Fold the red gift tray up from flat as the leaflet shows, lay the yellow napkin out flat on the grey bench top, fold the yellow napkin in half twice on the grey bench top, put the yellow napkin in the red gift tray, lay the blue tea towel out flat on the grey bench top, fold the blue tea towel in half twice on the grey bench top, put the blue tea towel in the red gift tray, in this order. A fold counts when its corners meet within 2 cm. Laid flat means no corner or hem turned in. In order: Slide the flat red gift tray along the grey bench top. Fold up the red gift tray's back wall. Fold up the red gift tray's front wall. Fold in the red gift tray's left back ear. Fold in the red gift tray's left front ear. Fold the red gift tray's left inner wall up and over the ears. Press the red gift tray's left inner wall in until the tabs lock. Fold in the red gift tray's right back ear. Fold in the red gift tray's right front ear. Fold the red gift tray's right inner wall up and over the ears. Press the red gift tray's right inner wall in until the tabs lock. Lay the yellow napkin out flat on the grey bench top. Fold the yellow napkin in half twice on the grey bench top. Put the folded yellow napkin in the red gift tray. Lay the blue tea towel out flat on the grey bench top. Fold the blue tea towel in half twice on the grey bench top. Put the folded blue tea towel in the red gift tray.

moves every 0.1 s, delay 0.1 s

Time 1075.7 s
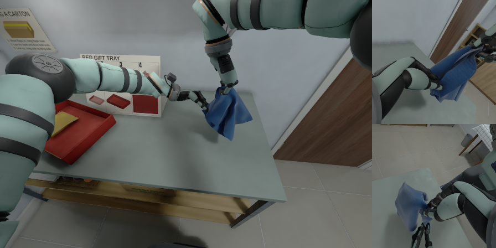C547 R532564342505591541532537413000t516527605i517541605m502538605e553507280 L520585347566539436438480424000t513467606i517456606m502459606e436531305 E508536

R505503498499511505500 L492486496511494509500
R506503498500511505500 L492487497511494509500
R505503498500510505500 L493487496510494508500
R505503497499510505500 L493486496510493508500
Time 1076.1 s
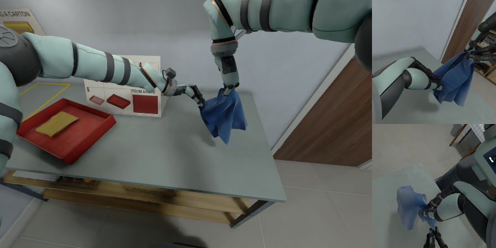C547 R534565342505592539515538409000t516527605i517541605m502538605e557509281 L516580347566556450449485415000t513467606i517456606m502459606e431518301 E508536

R505503497499510505500 L493486497510494508500
R505502498500508504500 L495489497508495507500
R504501498500506502500 L497492497506496505500
R502500498500503501500 L498495498503498503500
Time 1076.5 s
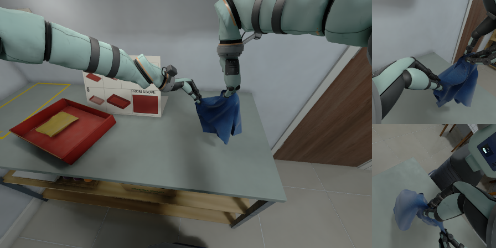C547 R536567342504593537498537407000t515527605i517541605m502538605e562510282 L513575346563570467459494409000t513467606i517456606m502459606e429507295 E508536

hold
hold
hold
hold
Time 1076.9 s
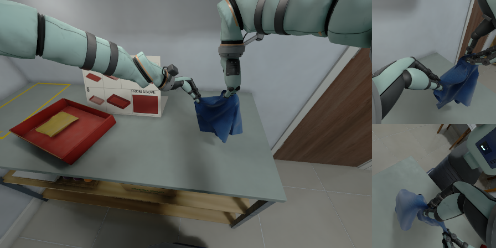C547 R536568342504593537496537407000t515527605i517541605m502538605e562510282 L513575346562572469460494408000t513467606i517456606m502459606e429506294 E508536

hold
hold
R502498497499504502500 L499494497503498503500
R502497497499509504500t499518494i500491496m501499498 L498489496507496505500
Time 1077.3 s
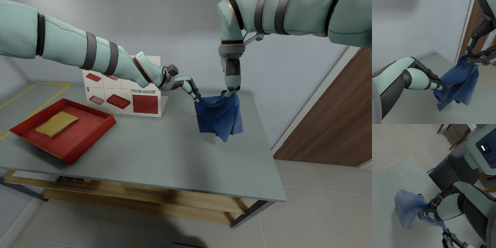C547 R536567342504593537497537407000t515527605i517541605m502538605e562510282 L513575346562572468460494408000t513467606i517456606m502459606e429506294 E508536

R503496496499511504500t498503498i501506501m501512501 L497487496508496506500
R503496495499511504500t498491499i500519500m500522501 L497487496507495507500
R503497495499511504500t497487499i499520500m501522501 L497488496508495507500
R504498496499511505500t498486500i499518499m501517499 L498488496508496506500
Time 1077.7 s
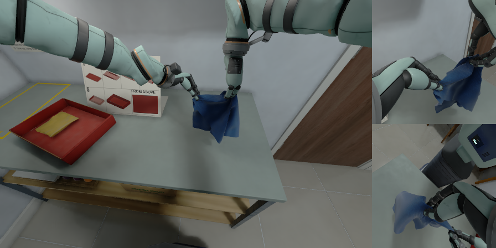C547 R537567341504594535478535409014t514525604i518551606m503552606e567510282 L511570346556581482468502405000t513467606i517456606m502459606e433496287 E508536

R509501495497513507500t499493500i500509499m501508499 L498488496506496505500
R514504494494514508500i500503500m500502500 L499487497505496504500
R517505493493514509500 L501487497504497504500
R518506492493515510500 L501487497504498504500
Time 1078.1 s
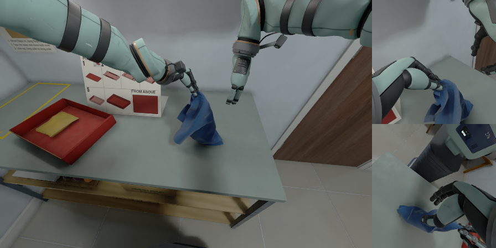C547 R540568339502595530460528413036t512515604i518564605m504564605e574512281 L510566345552585492472508404000t513467606i517456606m502459606e436491283 E508536

R518506493494515510500 L500486497505498504500
R517506493494515510500 L499486497505497504500e509491490
R517505493493515509500e522509496 L499486497504497504500e505494492
R517505493493515509500 L499486497504497504500
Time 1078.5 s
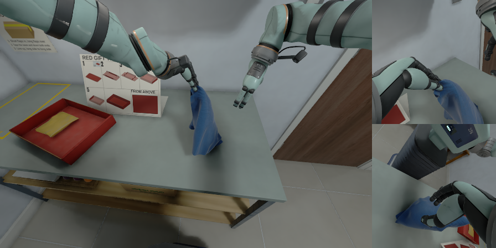C547 R547571336493598521438512423036t512515604i518563605m503563606e586515279 L510561345547588500475513404000t513467606i517456606m502459606e439486277 E508536

R516506493493515509500 L499486497504497503500
R517505493493515510500 L499487496505497503500e505494492
R517505493493515510500 L499488496505497504500e504495493
R516505493493514509500 L499488496504497504500
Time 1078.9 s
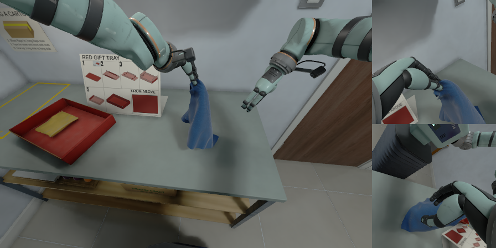C547 R556574332481597512419492441036t512515604i518563605m503563606e600520274 L509555344541591509479519404000t513467606i517456606m502459606e441481272 E508536

R516506494493514509500 L499488497504497504500e507495493
R517506494494515510500 L500487497505497504500
R517505494494515510500 L499487497505497503500
R516505493493515509500 L498487496504497503500e505495493
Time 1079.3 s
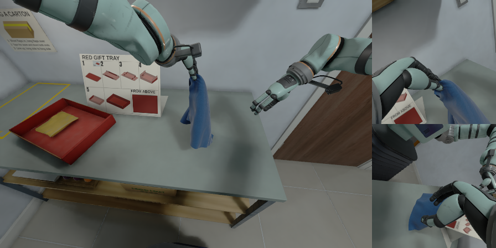C547 R563577330469595508411474462036t512515604i518563605m503563606e609524268 L509550343535592517482525405000t513467606i517456606m502459606e443478267 E508536

R516506493493515509500 L498487496504497503500
R515505493494514509500 L499487497504497503500e505497494
R509503495496508505500 L499492498503498502500
hold
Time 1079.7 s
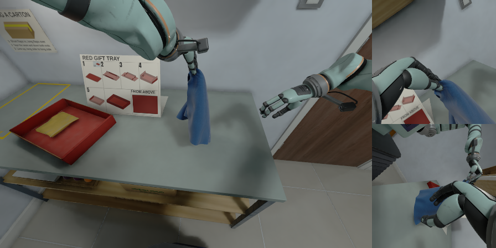C547 R569580328459591507410461483036t512515604i518563605m503563606e615527263 L509546343531592524485529405000t513467606i517456606m502459606e444477265 E508536

R498498499500501500500
hold
hold
L499498498
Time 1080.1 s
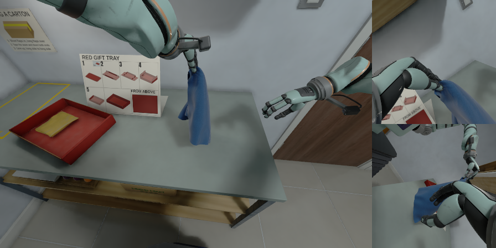C547 R569580327458591507410459486036t512515604i518563605m503563606e616528262 L509545343530592525485530406000t513467606i517456606m502459606e444477264 E508536

hold
R498498499
R497498500 L498499500
hold
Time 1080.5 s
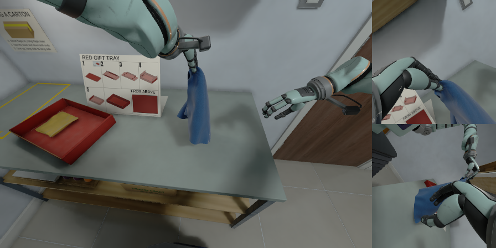C547 R569580327458590507410459486036t512515604i518563605m503563606e616528262 L509545343530592525485530406000t513467606i517456606m502459606e443477264 E508536

L498499499
R498498498
hold
hold
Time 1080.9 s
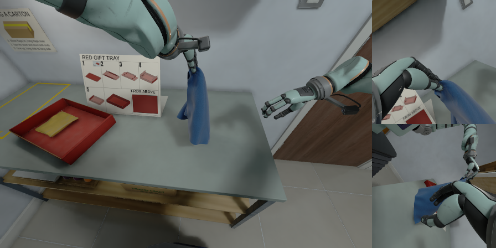C547 R569580327458591507410459486036t512515604i518563605m503563606e616527262 L508545343530592525485530406000t513467606i517456606m502459606e443477264 E508536

hold
hold
hold
L498498499500501503500
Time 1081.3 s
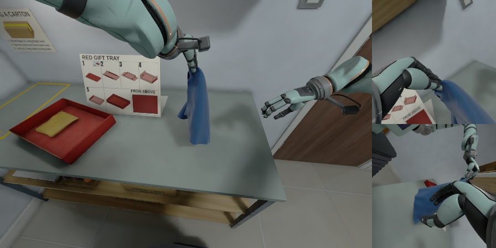C547 R569580327458590507410459486036t512515604i518563605m503563606e616527262 L508545343530592525485530406000t513467606i517456606m502459606e443477264 E508536

L497497499501501506500e508499499
L498497500502501509500e507500500
R499499499 L497497500502501511500e506501502
L497497500502501513500e504502504
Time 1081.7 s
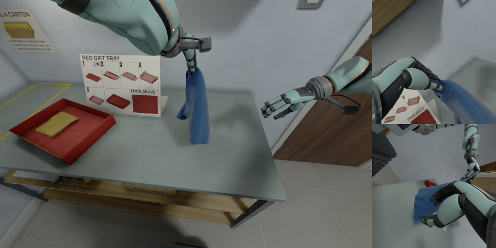C547 R569580327458590507410459486036t512515604i518563605m503563606e616528262 L507545343520594526481530407000t513467606i517456606m502459606e446476263 E508536

L497497500502501513500e501503507
L496498499502501513500e499505509
L496497500503501513500e499505509
L496497500503502513500e500505509
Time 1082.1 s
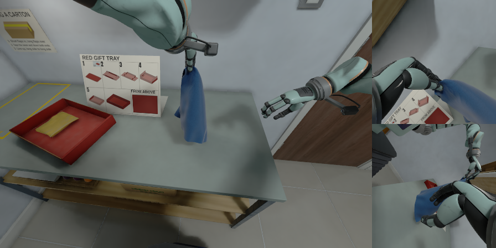C547 R569580328458590507410459486036t512515604i518563605m503563606e616528262 L506545344504596528474528408000t513467606i517456606m502459606e446477265 E508536

L496498500502502512500e500505510
L497498500502501512500e501506511
L497497500502501513500e502507511
L497498500502501513500e503507510
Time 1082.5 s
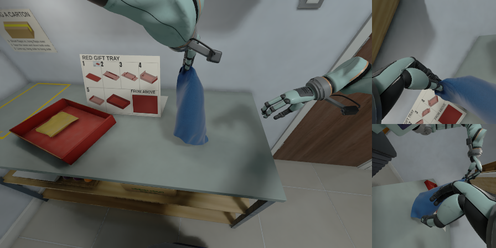C547 R569580328458590507410459486036t512515604i518563605m503563606e616528262 L504544344484593532466525410000t513467606i517456606m502459606e446479269 E508536

L497498500502501513500e503507510
L496498500503501512500e503506510
L496498500503502512500e503506510
L496498499502502513500e503507511
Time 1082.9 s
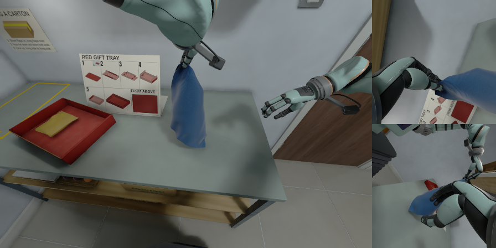C547 R569580327458590507410459486036t512515604i518563605m503563606e616527262 L503544345467587536460522411000t513467606i517456606m502459606e447481272 E508536

L496498499502501513500e504508511
L497498500502501513500e505508511
L497498501502501513500e505509511
L496498500503501513500e504509511
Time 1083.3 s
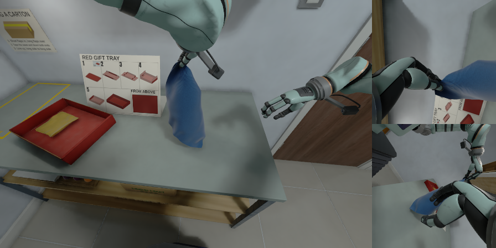C547 R569580327458591507410459486036t512515604i518563605m503563606e616528262 L501544346451578539454515413000t513467606i517456606m502459606e448484276 E508536

L496499500503502513500e503509511
L496498500502502512500e504508510
L495499499502501512500
L496499499503501513500
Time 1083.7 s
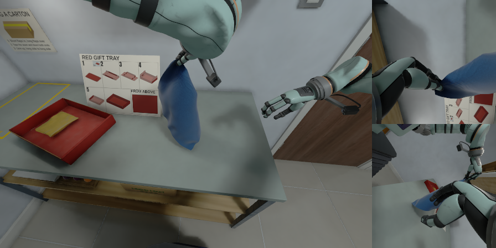C547 R569580327458591507410459486036t512515604i518563605m503563606e616528262 L499543346439567543450510414000t513467606i517456606m502459606e449487279 E508536

L496499500502501513500e507507507
L496498500502501513500e503510511
L495499501502501512500
L496499500502501510500
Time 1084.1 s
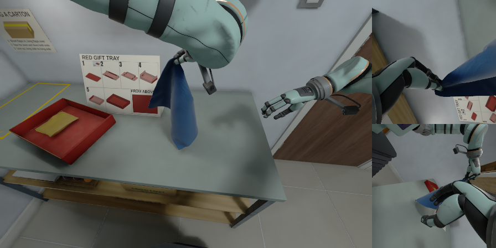C547 R569580327458590507410459486036t512515604i518563605m503563606e616527262 L497543347427550547447501415000t513467606i517456606m502459606e452489281 E508536

L497499499502501507500
L498499498501500504500
hold
L498498499500500500500
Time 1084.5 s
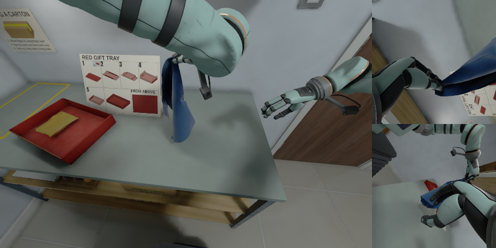C547 R569580327458590507410459486036t512515604i518563605m503563606e616528262 L496543347423542548446498416000t513467606i517456606m502459606e454489281 E508536

hold
hold
L499499499
hold
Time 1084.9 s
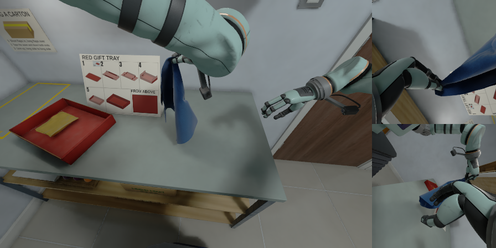C547 R569580327458591507410459486036t512515604i518563605m503563606e616528262 L496543347423542548446498416000t513467606i517456606m502459606e454489281 E508536

hold
hold
hold
hold
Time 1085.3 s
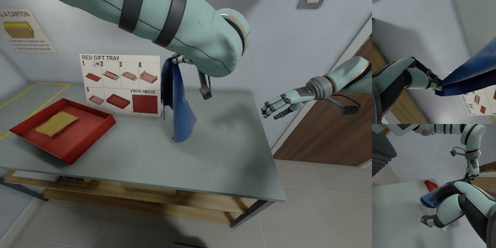C547 R569580327458590507410459486036t512515604i518563605m503563606e616528262 L496543347423542548446498416000t513467606i517456606m502459606e454489281 E508536

hold
hold
hold
hold
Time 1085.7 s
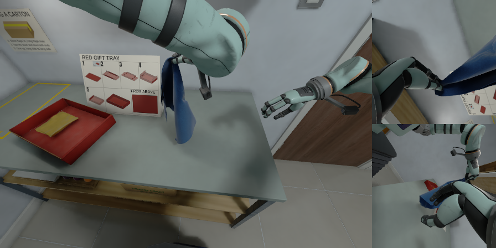C547 R569580327458590507410459486036t512515604i518563605m503563606e616528262 L496543347423542548446498416000t513467606i517456606m502459606e454489281 E508536

hold
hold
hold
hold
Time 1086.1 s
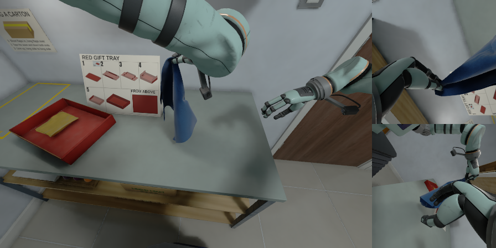C547 R569580327458590507410459486036t512515604i518563605m503563606e616528262 L496543347423542548446498416000t513467606i517456606m502459606e454489281 E508536

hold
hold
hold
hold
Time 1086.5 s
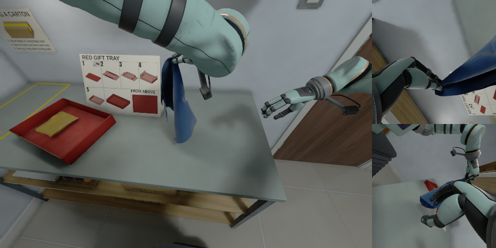C547 R569580327458590507410459486036t512515604i518563605m503563606e616528262 L496543347423542548446498416000t513467606i517456606m502459606e454489281 E508536

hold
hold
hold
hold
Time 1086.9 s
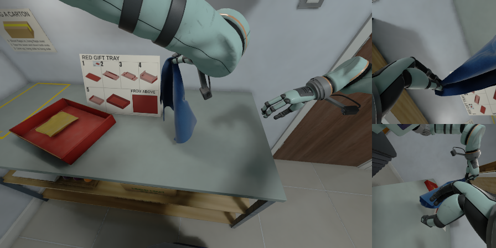C547 R569580327458590507410459486036t512515604i518563605m503563606e616528262 L496543347423542548446498416000t513467606i517456606m502459606e454489281 E508536

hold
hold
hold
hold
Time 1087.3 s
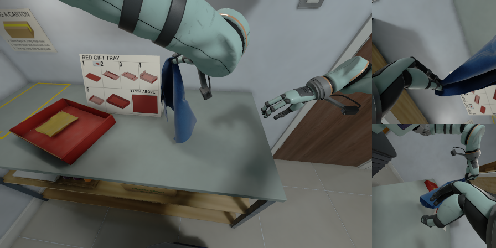C547 R569580327458590507410459486036t512515604i518563605m503563606e616528262 L496543347423542548446498416000t513467606i517456606m502459606e454489281 E508536

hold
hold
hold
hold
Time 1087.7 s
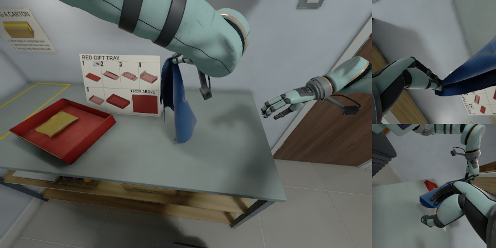C547 R569580327458590507410459486036t512515604i518563605m503563606e616528262 L496543347423542548446498416000t513467606i517456606m502459606e454489281 E508536

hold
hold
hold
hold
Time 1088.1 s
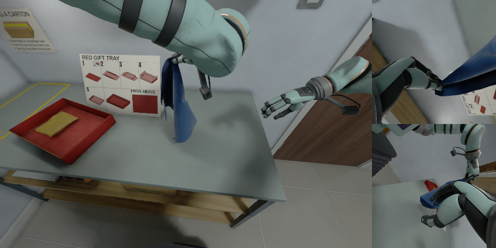C547 R569580327458590507410459486036t512515604i518563605m503563606e616528262 L496543347423542548446498416000t513467606i517456606m502459606e454489281 E508536

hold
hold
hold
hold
L498498498500503500500
